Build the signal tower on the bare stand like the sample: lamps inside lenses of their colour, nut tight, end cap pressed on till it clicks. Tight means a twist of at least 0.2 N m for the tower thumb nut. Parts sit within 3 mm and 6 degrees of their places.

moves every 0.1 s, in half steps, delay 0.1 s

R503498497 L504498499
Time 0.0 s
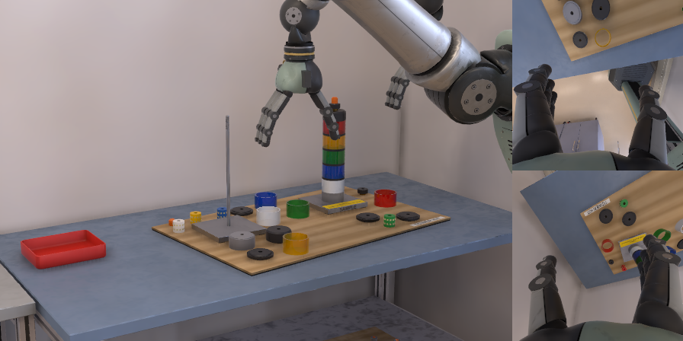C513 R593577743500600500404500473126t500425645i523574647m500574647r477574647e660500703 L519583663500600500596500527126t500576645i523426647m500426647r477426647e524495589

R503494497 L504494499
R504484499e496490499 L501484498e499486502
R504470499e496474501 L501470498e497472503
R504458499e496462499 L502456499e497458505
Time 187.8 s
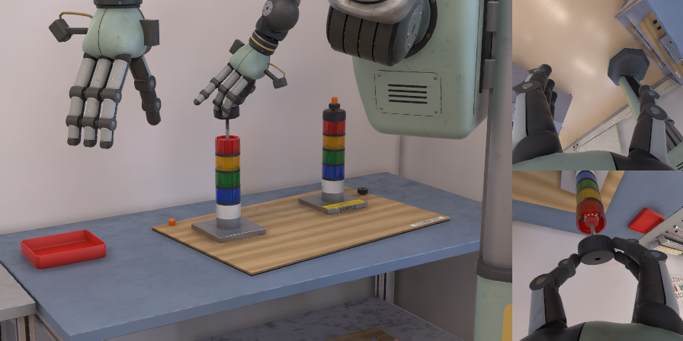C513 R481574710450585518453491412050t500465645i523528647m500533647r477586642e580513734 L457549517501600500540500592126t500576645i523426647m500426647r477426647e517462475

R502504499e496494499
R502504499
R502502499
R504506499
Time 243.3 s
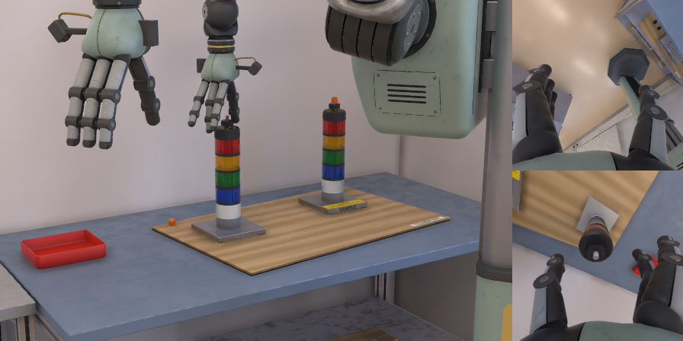C513 R478582711500600500460500408116t500432648i523591638m500566649r477601631e549492722 L457549517501600500540500592126t500576645i523426647m500426647r477426647e517462475

R500496500t500498498m500501499
R483484507t500502499m500495500e480478483
R463478516501496502500t500507499m500491500e467470473
R446500521502470506500t500509499m500490499e461490474
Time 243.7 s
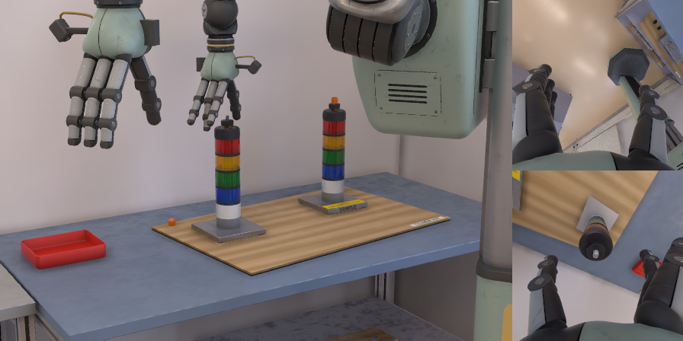C513 R477581712500600500460500408126t500427646i523602630m500572647r477601631e547490721 L457549517500600500540500592126t500576645i523426647m500426647r477426647e517462475

R440532523501444510500t500510499m500490499e460522485
R442552524500430513500t500509500m500490500
R449560524498430513500t500507500m500490500e469544495
R451572523497446511500t500506500m500489500e462564493
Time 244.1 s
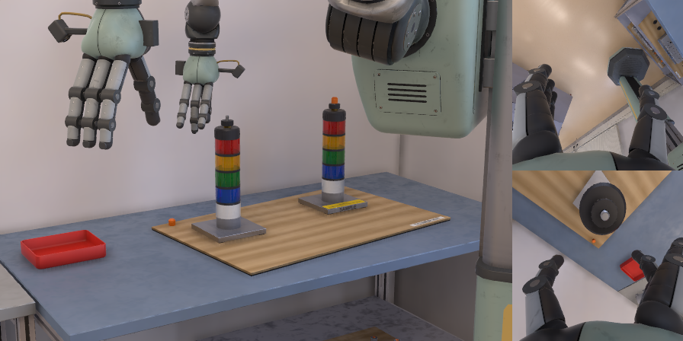C513 R464586716495600499493499400103t500438645i523602630m500559647r477601631e540492717 L457549517501600500540500592126t500576645i523426647m500426647r477426647e517461475

R452584521498470507500t500506500m500488500e454574485
R459596517499488504500t500507500m500488500e449572476
R468600512t500508500m500488500e451566469
R476604510t500508500m500488500e455572468
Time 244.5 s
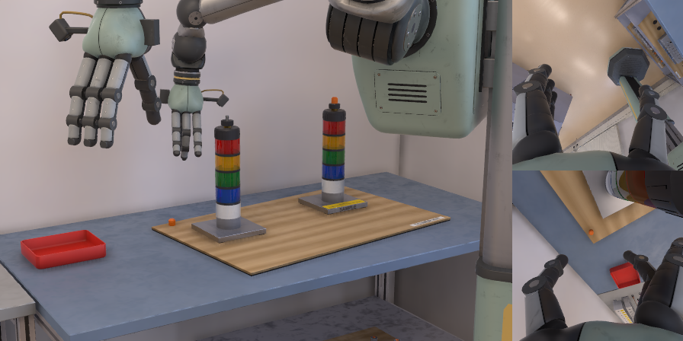C513 R454603721491599495520497402083t500445645i523602630m500546647r477601631e530505714 L457549517500600500540500592126t500576645i523426647m500426647r477426647e518461474

R480596508t500509500m500488500e460580466
R488584508t500509500m500488500e469578468
R493564504t500509500m500488500
R498534501t500509500m500490500
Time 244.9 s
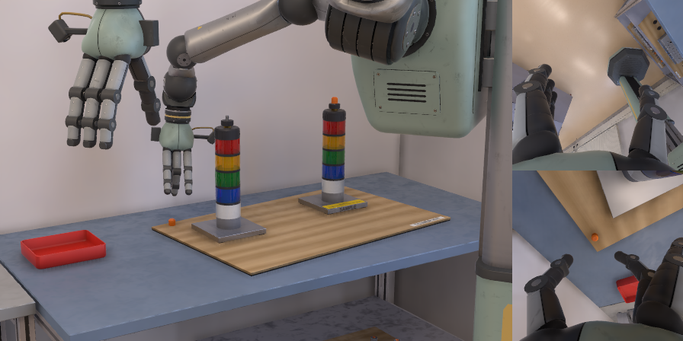C513 R448624723491599495520497402061t500453645i523602630m500532647r477601631e522521707 L457549517501600500540500592126t500576645i523426647m500426647r477426647e518462474

R502508499502500501500t500509500m500495500
Rt500510500m500496500
Rt500511500
Rt500512500
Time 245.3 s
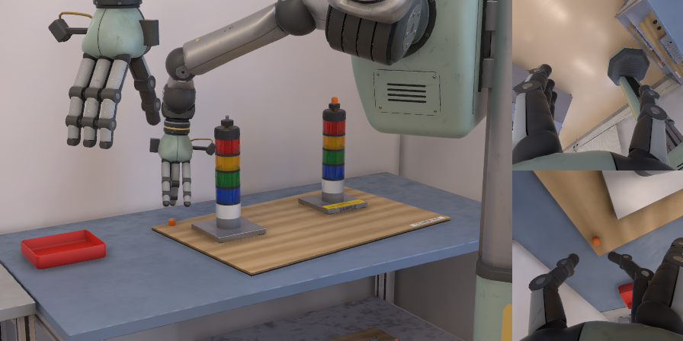C513 R448629723490599496520498402043t500463646i523602630m500523647r477601631e521525705 L457549517500600500540500592126t500576645i523426647m500426647r477426647e518462474

Rt500502499m500496499
Rt500507498i500498501m500488497r500499500
R502510501t500503499i500500499m500501500r500501499
R502530501t500505500m500503501r500502498
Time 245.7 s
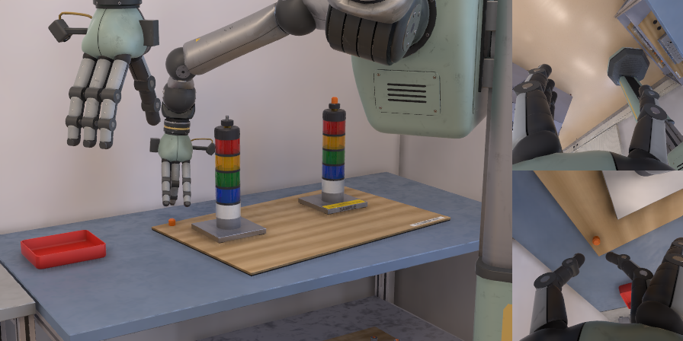C513 R448629723490599496520498402030t500471645i523602630m500518646r477601631e521525705 L457549517501600500540500592126t500576645i523426647m500426647r477426647e518462474

R502546499t500504500
R502548499
R502544499m500497500
R502532499t500504500
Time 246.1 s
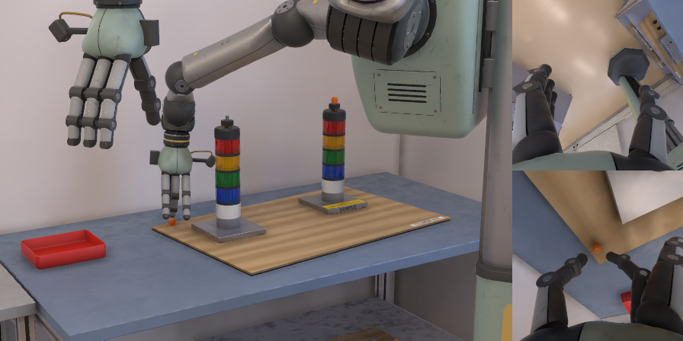C513 R447638723490599496520498402027t500476645i523598633m500521647r477600632e518532701 L457549517501600500540500592126t500576645i523426647m500426647r477426647e518462474

R504520499
Rt500504500
Rt500501500i500504496m500497499
Rt500503499i500502498m500493498r500500499
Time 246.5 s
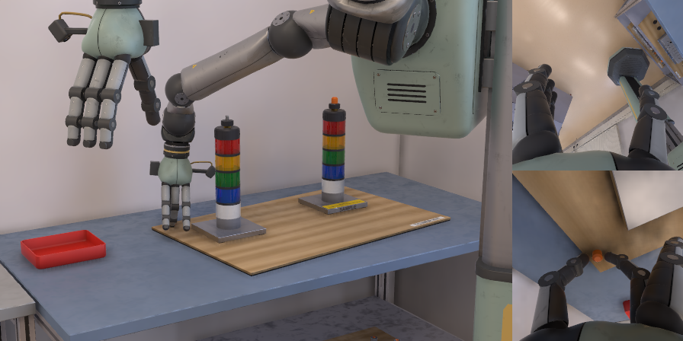C513 R447642723490599496520498402022t500478645i523598633m500518647r477600632e517536698 L457549517501600500540500592126t500576645i523426647m500426647r477426647e518462474

Rt500502499i500499500m500496498r500498501
Rm500498499r500498502
Ri500501500r500499500
Rt500502499i500502499m500499500r500501499
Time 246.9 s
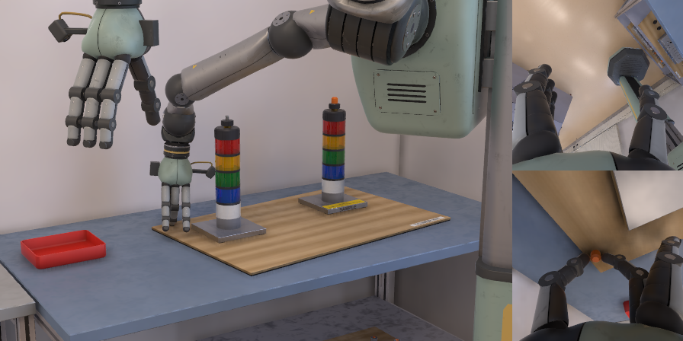C513 R447643723490599496520498402017t500479645i523594636m500513645r477595635e517536698 L457549517501600500540500592126t500576645i523426647m500426647r477426647e518462474

Rt500503499i500501499m500498500r500500499
Ri500499501m500497499r500500499
Rt500504499i500497502r500500499
Rt500503499m500499500r500501499
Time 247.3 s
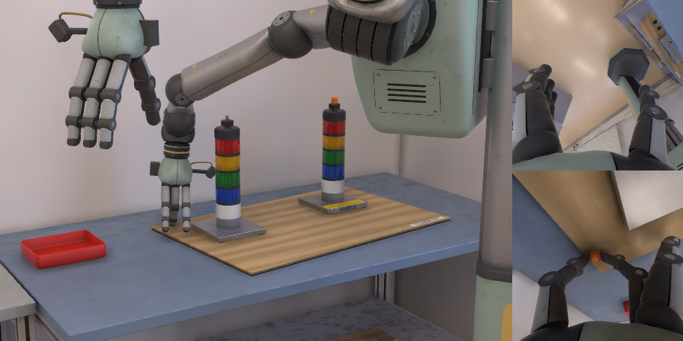C513 R447643723490599496520498402015t500479644i523594637m500512645r477591638e517536698 L457549517501600500540500592126t500576645i523426647m500426647r477426647e518462474

Rt500501500m500502501r500503498
Rr500505496
R504496499i500499501r500506496
Rr500505496
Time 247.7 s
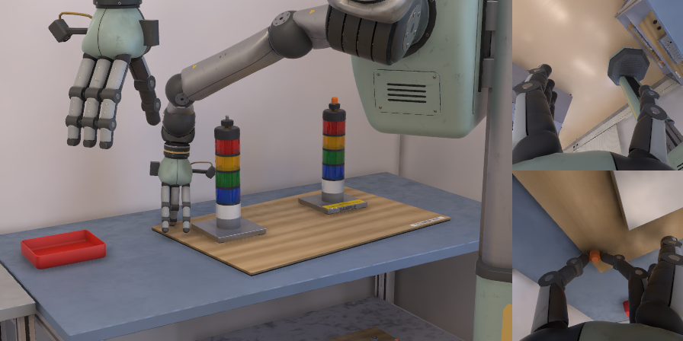C513 R447643723490599496520498402016t500478645i523592637m500512645r477590639e517536698 L457549517501600500540500592126t500576645i523426647m500426647r477426647e518462474

Ri500499500
Rt500503499i500503498m500499500
Ri500502498m500498499r500502498
Rt500504499i500498501r500502498
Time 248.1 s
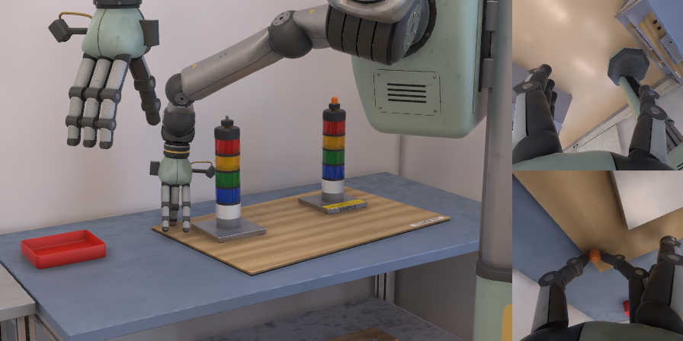C513 R447643723490599496520498402016t500478645i523593637m500513645r477591638e517536698 L457549517501600500540500592126t500576645i523426647m500426647r477426647e518462474

Ri500498501m500498499r500501499
Ri500501500
Rt500502499i500503498m500499500
R504496501i500504497m500502500r500503498
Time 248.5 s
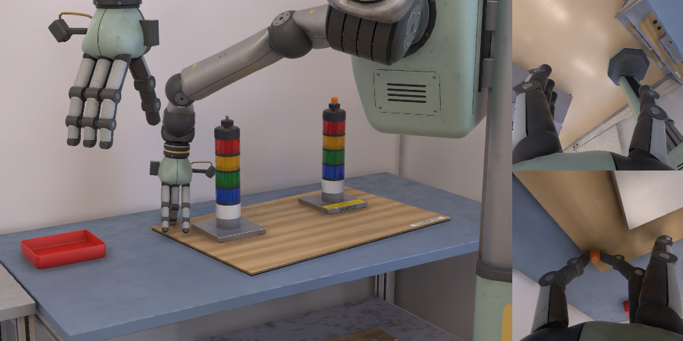C513 R447643723490599496520498402014t500479645i523589640m500511644r477588640e517536698 L457549517501600500540500592126t500576645i523426647m500426647r477426647e518462474

R505494503t500499500i500509493m500506502r500511491
R506494505i500511491m500509502r500510492
R504496505t500498501i500508493m500508502r500509493
Ri500506495
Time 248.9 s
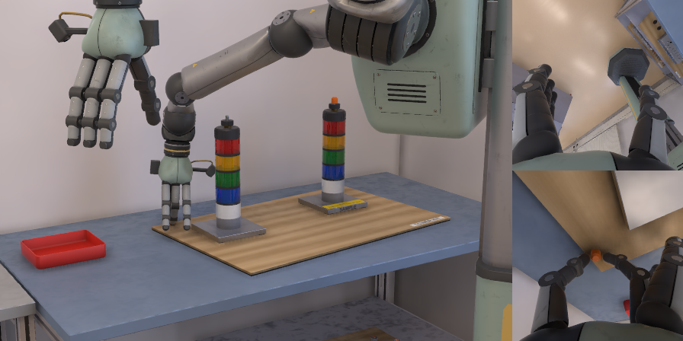C513 R447642724490599496520498402021t500479644i523598633m500517646r477593637e517536699 L457549517501600500540500592126t500576645i523426647m500426647r477426647e518462474

Rr500505496
hold
Rr500504497
hold
Rr500504497
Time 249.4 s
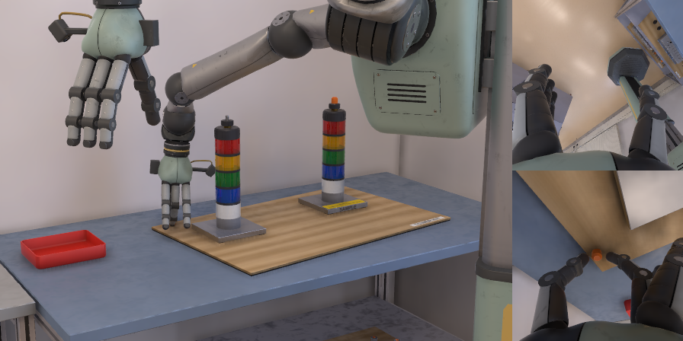C513 R447642724490599496520498402025t500478645i523603629m500520647r477596635e517536698 L457549517501600500540500592126t500576645i523426647m500426647r477426647e518462474

R506496500r500504496
R508496500r500504496
hold
Rr500502498
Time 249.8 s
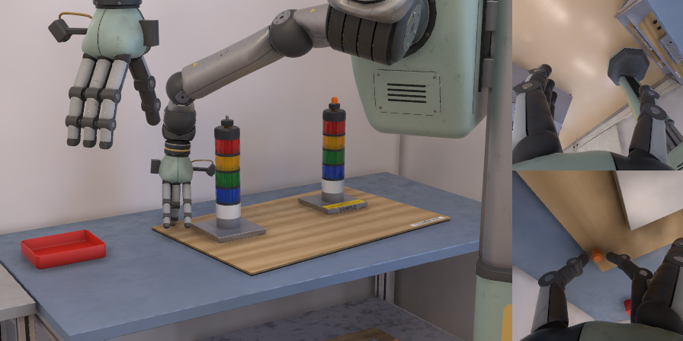C513 R448642724490599496520498402025t500478645i523603629m500520647r477598633e518535699 L457549517501600500540500592126t500576645i523426647m500426647r477426647e518462474

hold
hold
Rt500504500m500497500r500506495
Rt500505500m500495500
Rt500505500
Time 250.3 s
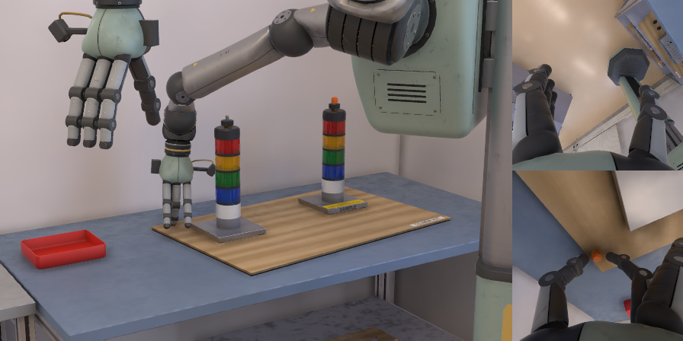C513 R448642724490599496520498402023t500479645i523603629m500520647r477598633e518535699 L457549517501600500540500592126t500576645i523426647m500426647r477426647e518462474

Rt500505500m500495500
Rt500505500m500495500r500501499
Rt500505500m500495500
Rt500501499m500498499
Rt500504498i500498502m500493497r500498501
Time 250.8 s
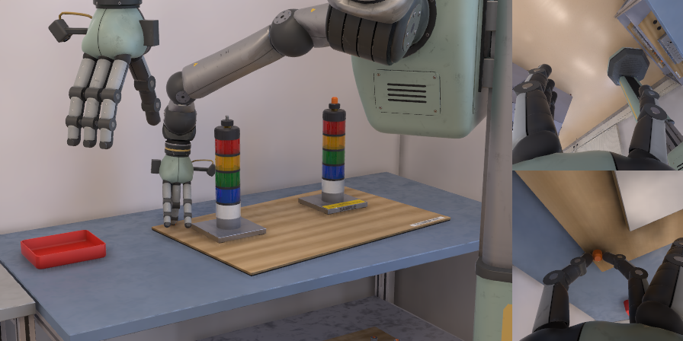C513 R448642724490599496520498402013t500484645i523603629m500515647r477602629e518535699 L457549517501600500540500592126t500576645i523426647m500426647r477426647e518462474

Rt500505497i500495505m500491496r500494505
Rt500506498i500492506r500494505
Ri500493506r500494505
Ri500494505r500494505
